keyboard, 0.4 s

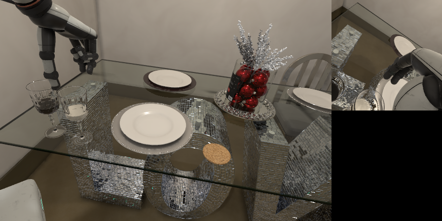R -255 231 507, 0 100 0, 30 0 95, 103, tips 21 4 177, 34 129 178, 9 129 178, -14 57 94, -30 56 85. Camera 1251, 5 55 83, 100 -9 0

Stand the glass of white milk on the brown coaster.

> f7 e15
